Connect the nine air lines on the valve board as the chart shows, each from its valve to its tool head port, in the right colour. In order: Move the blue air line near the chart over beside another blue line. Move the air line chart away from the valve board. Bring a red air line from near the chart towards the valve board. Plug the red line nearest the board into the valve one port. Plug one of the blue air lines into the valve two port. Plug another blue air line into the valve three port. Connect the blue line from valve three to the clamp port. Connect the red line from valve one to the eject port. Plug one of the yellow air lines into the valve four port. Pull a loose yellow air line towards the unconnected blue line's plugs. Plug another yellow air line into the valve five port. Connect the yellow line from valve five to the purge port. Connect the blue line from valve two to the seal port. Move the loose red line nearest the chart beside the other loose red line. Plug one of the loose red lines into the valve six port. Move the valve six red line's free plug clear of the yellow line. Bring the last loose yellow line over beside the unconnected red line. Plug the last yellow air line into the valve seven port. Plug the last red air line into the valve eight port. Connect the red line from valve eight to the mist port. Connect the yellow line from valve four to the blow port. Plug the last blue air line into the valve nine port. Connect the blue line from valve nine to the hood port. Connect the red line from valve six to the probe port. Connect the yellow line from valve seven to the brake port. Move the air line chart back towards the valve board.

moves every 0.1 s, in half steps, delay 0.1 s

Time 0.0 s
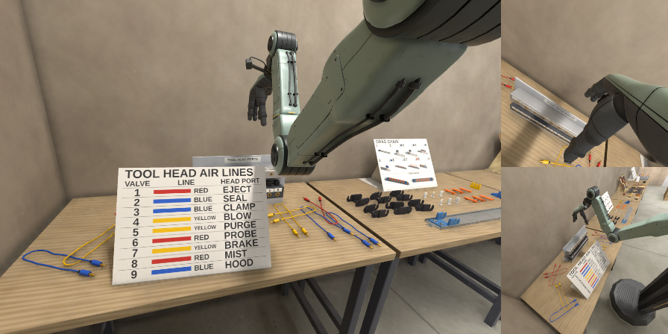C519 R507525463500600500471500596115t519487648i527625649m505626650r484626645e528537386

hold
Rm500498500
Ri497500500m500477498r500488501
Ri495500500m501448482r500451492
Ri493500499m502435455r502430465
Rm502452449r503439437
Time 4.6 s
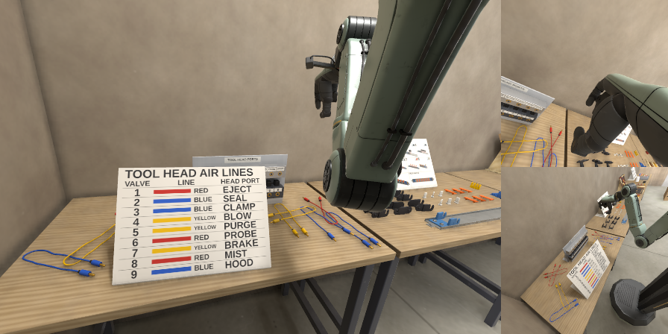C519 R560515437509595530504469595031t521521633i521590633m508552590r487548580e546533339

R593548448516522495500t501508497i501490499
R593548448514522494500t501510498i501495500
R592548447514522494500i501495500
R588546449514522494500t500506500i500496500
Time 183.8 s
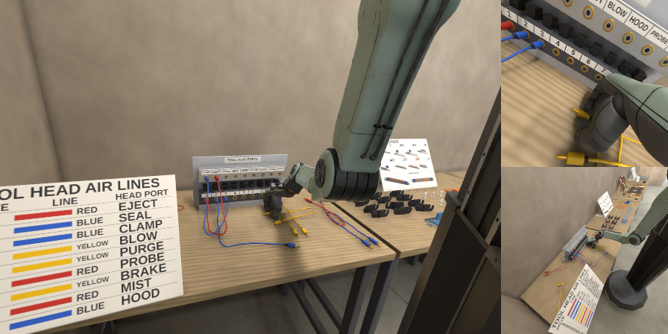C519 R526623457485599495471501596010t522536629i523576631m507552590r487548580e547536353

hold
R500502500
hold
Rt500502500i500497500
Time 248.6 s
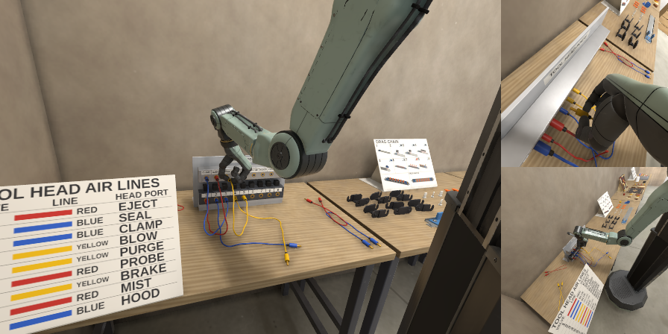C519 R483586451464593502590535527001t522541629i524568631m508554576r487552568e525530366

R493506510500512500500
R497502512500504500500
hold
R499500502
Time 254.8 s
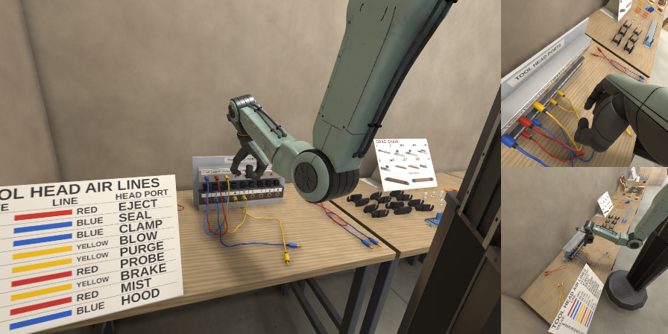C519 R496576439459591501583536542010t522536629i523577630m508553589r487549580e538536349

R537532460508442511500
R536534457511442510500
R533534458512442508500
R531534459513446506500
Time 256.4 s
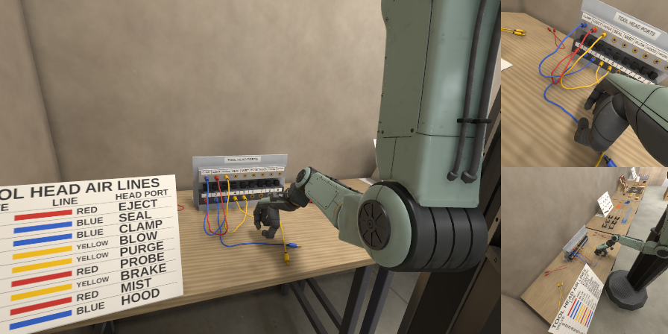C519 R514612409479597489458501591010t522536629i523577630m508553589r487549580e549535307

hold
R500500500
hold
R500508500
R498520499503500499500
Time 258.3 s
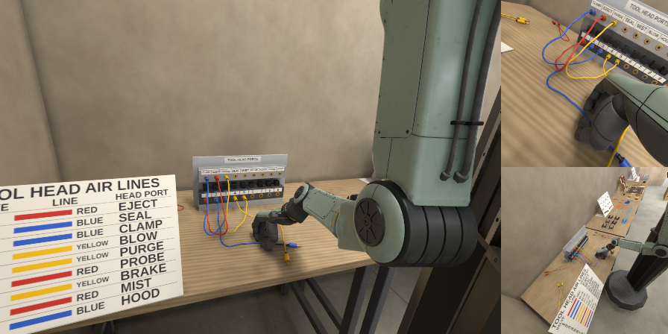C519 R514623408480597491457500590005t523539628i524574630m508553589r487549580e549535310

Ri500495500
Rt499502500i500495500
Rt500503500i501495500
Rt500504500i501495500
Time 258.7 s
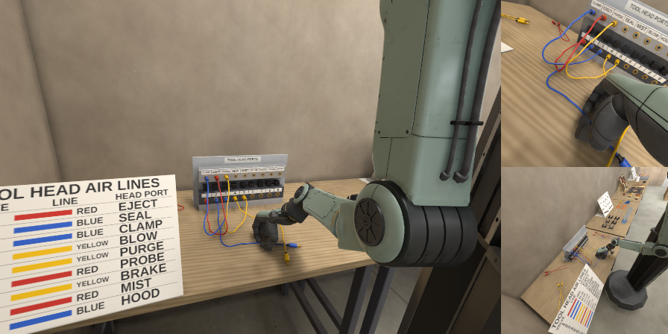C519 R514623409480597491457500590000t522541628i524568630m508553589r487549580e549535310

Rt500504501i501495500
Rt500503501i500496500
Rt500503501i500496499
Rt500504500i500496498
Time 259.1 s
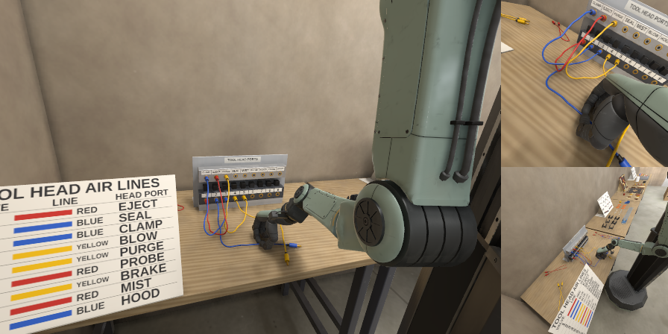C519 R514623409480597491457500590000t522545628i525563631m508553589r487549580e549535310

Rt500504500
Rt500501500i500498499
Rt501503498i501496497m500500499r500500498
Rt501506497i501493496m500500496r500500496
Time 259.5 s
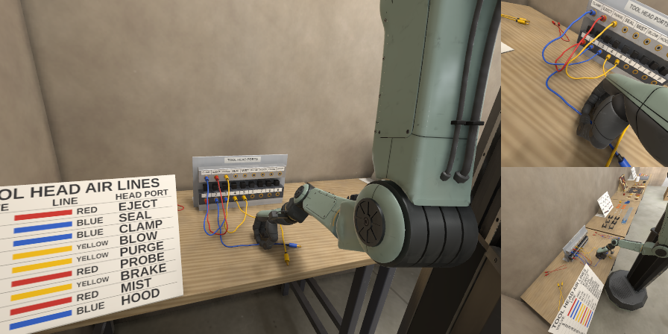C519 R514623408480597491457500590000t522546629i525563631m508553589r487549580e549535310

Rt501507496i502492495
R500498500m500500496r500500496
R500494500m500500496r500500497
R500486500t501506497i501494496r500500497
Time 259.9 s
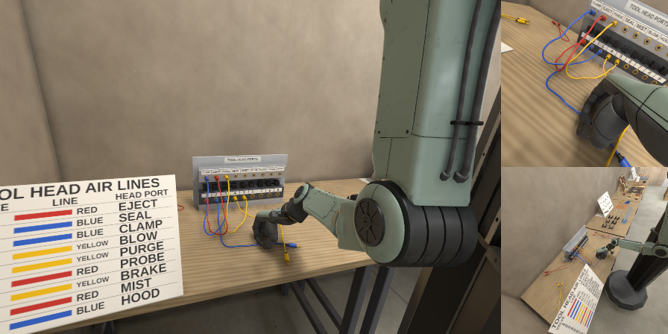C519 R514623408480597491457500590000t523546628i526562631m508553585r487549576e549535310

R500478500t500504498i500496497m500500496r500501497
R500472500t500503499i500496498m500500496r500501497
R500468500r500501497
R500468500i500496498r500501498
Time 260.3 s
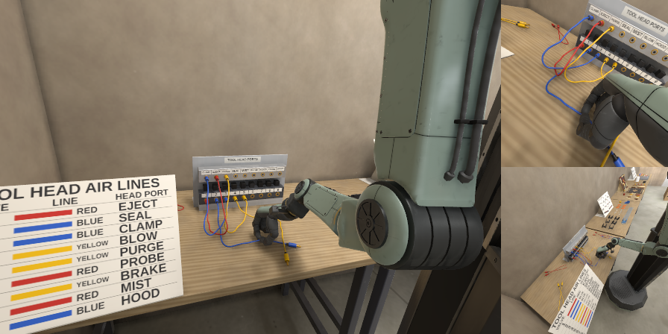C519 R514618409480597491457500590000t522546628i526562631m508553580r487550572e549535308

R500472500
R500480500
R500490500
hold
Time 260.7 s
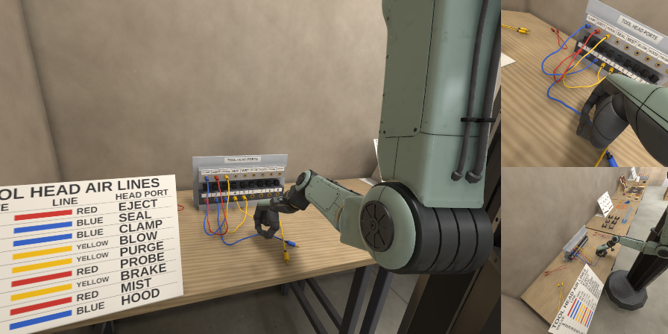C519 R514612408480597491457500590000t522545629i525562631m508553579r487551570e549534306

hold
R495478497498498504500
R492454494497498507500
R489434490494498513500
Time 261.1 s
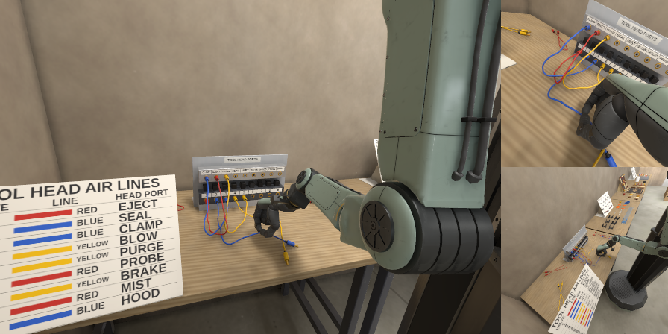C519 R514610408479597490456500590000t522545629i525562631m508553579r487551570e549534306

R486420489490498515500t501504498i501495497
R486414489490498515500t501505498m500501499r500501499
R486418489490498515500t501506497i501494496m500501498r500501498
R489432490491498514500t501507497i501493496
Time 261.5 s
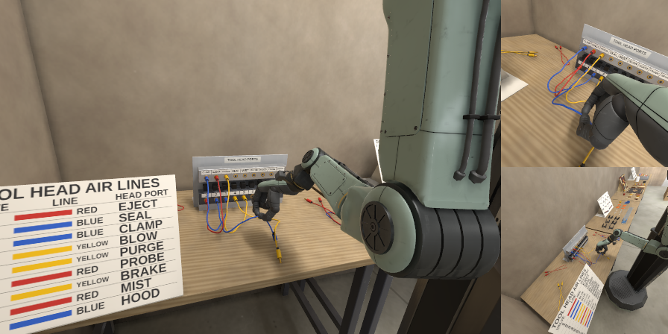C519 R511593406469594485455500589000t522545629i525562631m508553578r487551570e548534304

R492450494495498511500i502493495
R495474497t501508496i502492495m500500499
Rt501507497i501493496
Rt500504498i500495497
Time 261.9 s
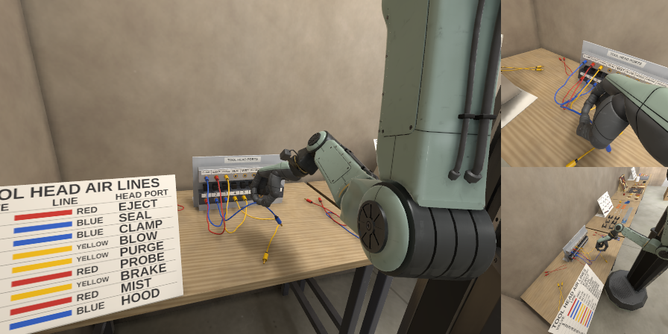C519 R508582404463591481454500589000t523546629i526562631m508554577r487551568e547534304

R500500500t500503498i500496497m500500501
Rr500500501
Rm500500502
Rr500499502
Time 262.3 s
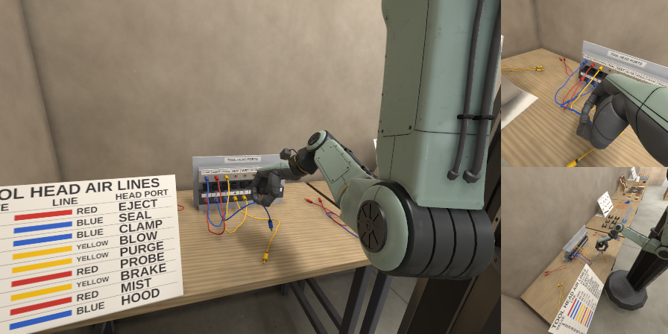C519 R508582404463591481454500589000t522545629i525562631m508554577r487551568e547534304

hold
hold
R502500501
R513500502501502498500
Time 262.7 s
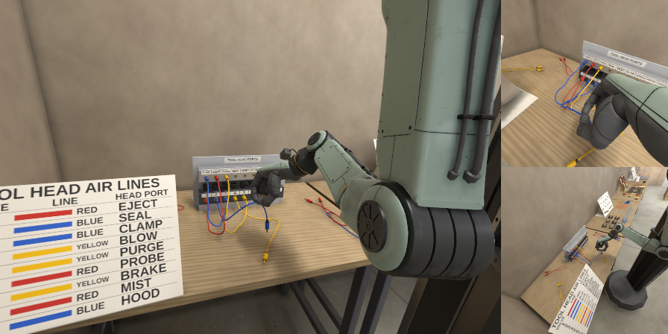C519 R508582404463591481454500589000t522545628i525562631m508554578r487551570e547534304

R523498502502504496500
R535498501501504494500
R543500503501504494500
R553504505501506494500t501504498
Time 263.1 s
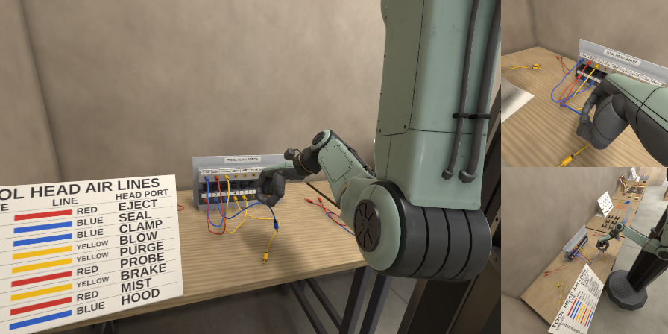C519 R513582404465592482456500590000t522545628i525562631m508554578r487551570e545534303

R559506506502508492500t501505498i501495497r500500499
R560510504503508490500t501504498
R557516505503506490500t501505498m500500499r500501499
R547526505500506491500t501506498i501494497r500501499
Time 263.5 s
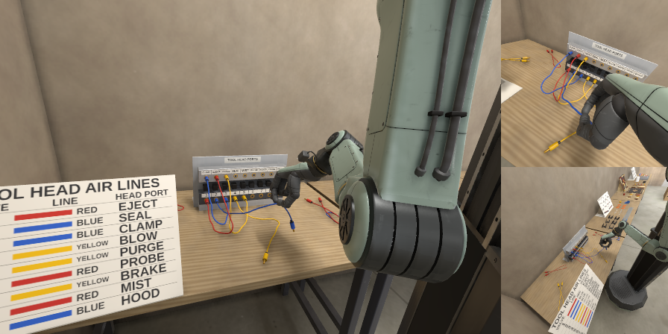C519 R526583406468594486462501592000t522545628i525562631m508554578r487551569e540533304

R531534504500506491500t501506497i501493496m500500498
R510544503501504494500i501494496r500500499
R488554501503504495500t501506497i501493496
R469564501t501507497
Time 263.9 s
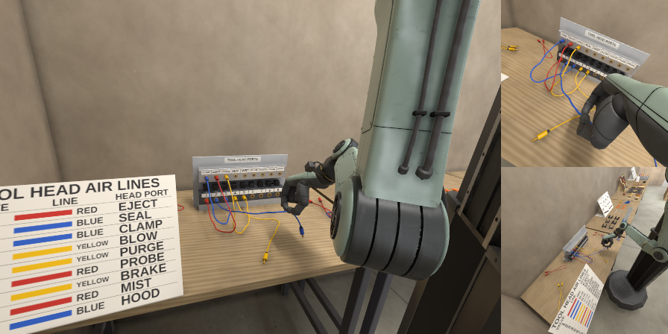C519 R533591407473595487465503594000t522546629i525562631m508554576r487551568e538534305

R458572500501502498500t501508496i502492495
R456578499502502496500
R459576498504504497500
R468568498504504497500
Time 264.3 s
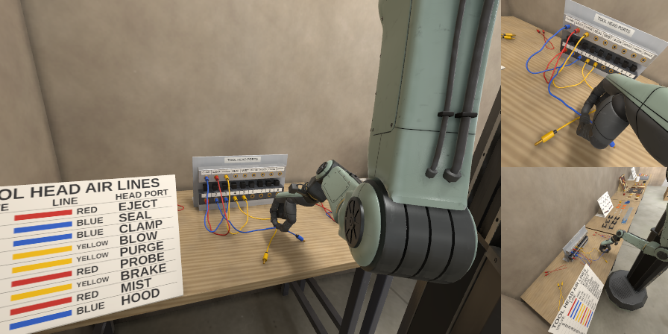C519 R525607407475596488467503594000t523546629i526562631m508554576r487551568e543533303

R476556500504504495500
R484540501506504496500
R491526500506504496500
R497512501
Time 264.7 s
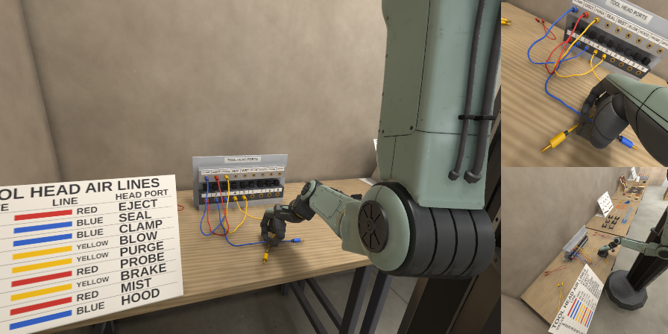C519 R520620407477597491470502595000t523546629i526562631m508554576r487551568e547534304

R498504499t500505497i500494496
Rt500503498i500496497
Rm500500501r500500501
Rm500500502
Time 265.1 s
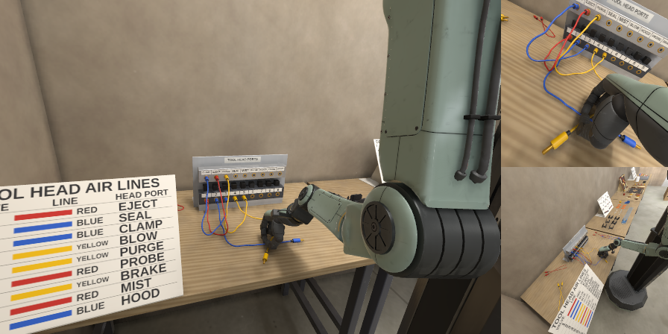C519 R519621407478597493471501596000t522546629i526562631m508554576r487551568e548534304

Ri500497498r500499502
Rt500499499i499503499m500499505r500498504
Rt500494500i498510500m500500507r500499506
Rt500491501i498513500m500499510r500500508
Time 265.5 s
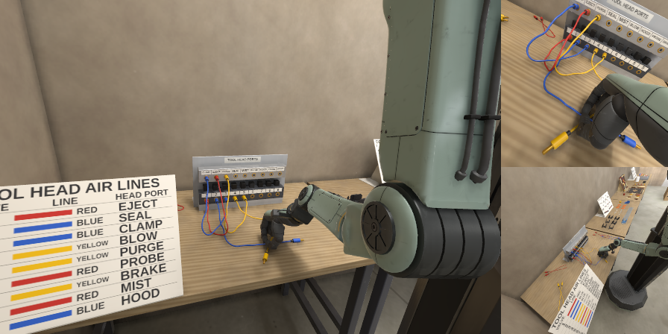C519 R519621407478597493471500596000t522546628i525563631m508553578r487550570e548534304

Rt500492501r500499507
Rr500499505
Ri500502500m500500502
hold
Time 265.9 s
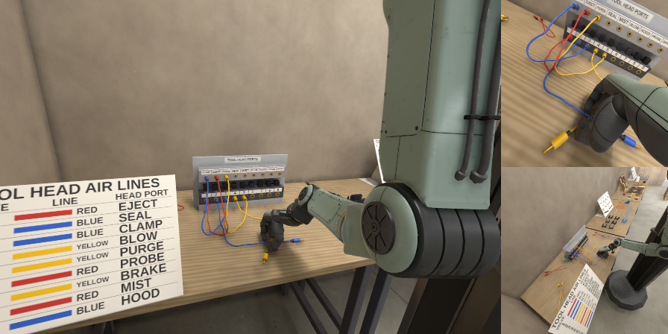C519 R519621407478597493471500596008t522537629i524575631m508552588r487549579e548534304

R500496500
R500490500
R500480500
R500468500
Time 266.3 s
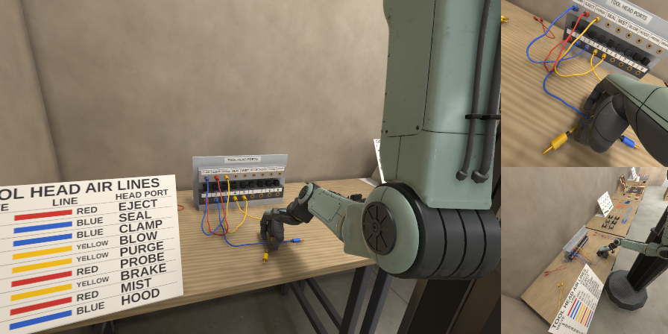C519 R519620407478597493471500596009t522536629i524576631m508552589r487549580e548534304

R500458500
R500452500
R500460500
R500480500
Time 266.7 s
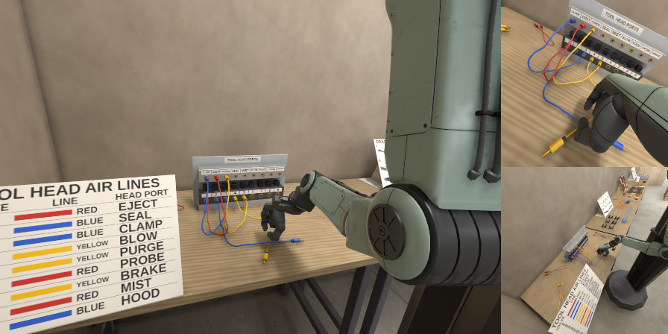C519 R519610407478597493471500596009t522536629i524576631m508552589r487549580e548533301

hold
hold
R509498500497510501500
R521498499495522502500
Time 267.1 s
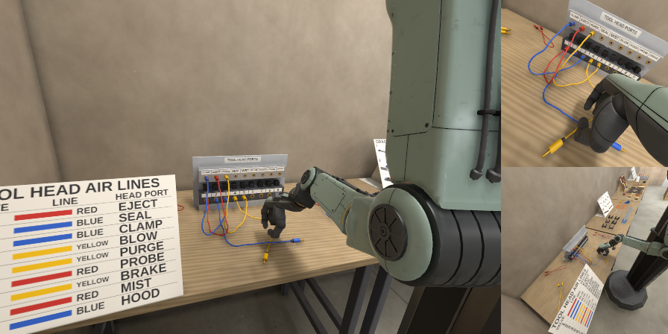C519 R520609407478597493472501596009t522536629i524576631m508552589r487549580e548532300

R533498496490534502500
R543500494488546501500
R548500492486552502500
R551500491486556502500
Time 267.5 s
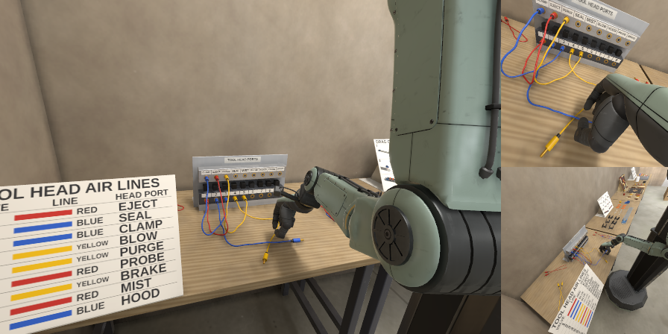C519 R527608406474596492501508600009t522536629i524576631m508552589r487549580e547531297

R553500492487558500500
R553500492488558501500
R553502492488558501500
R551504491487558500500
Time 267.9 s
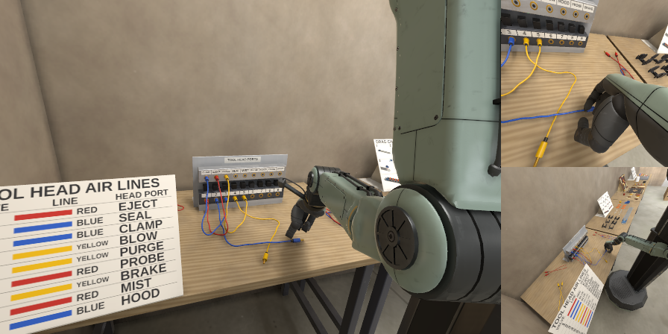C519 R539608404468595496543518589009t522536629i524576631m508552589r487549580e547530294

R551502491487558498500
R551502491489558499500
R547502489490558497500
R545502489490558497500
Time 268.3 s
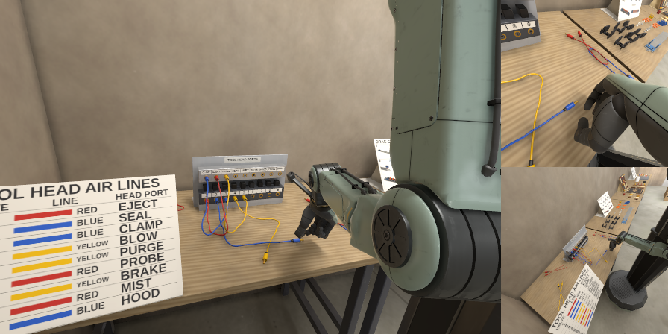C519 R550609402466594502576526559009t522536629i524576631m508552589r487549580e546530295

R545504490490558497500
R545504490491558496500
R542502491492558494500
R541504489491558496500
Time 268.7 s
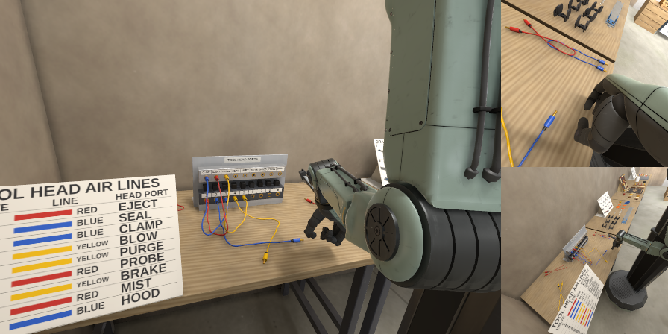C519 R560609400470595511594527519009t522536629i524576631m508552589r487549580e546532299

R541504489491558496500
R538504490490558493500
R537504491490558493500
R537504491492558494500
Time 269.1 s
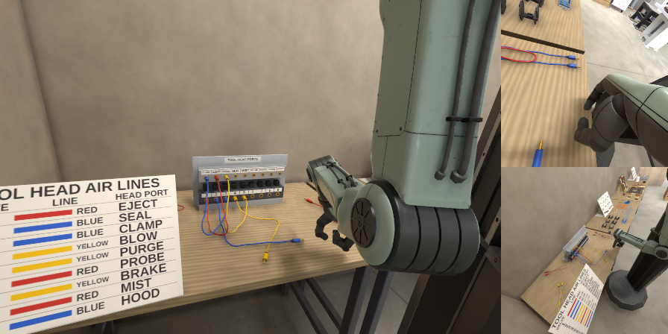C519 R569610398480597516594524474009t522536629i524576631m508552589r487549580e546534306

R536504489492558494500
R536504489491558491500
R536506490491558491500
R533506491492556494500
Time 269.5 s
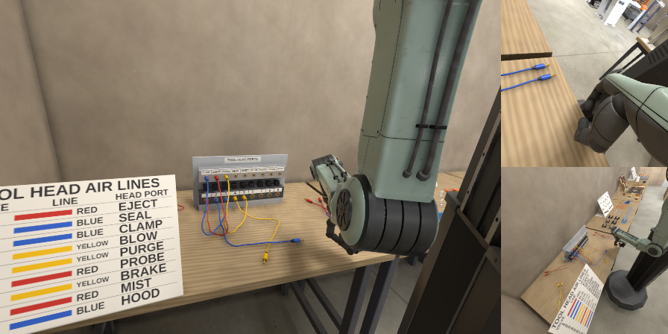C519 R578611396493598518574517435009t522536629i524576631m508552589r487549580e545537317

R530506492492554494500
R528506493493548492500
R522504495494536495500
R514502498495526497500
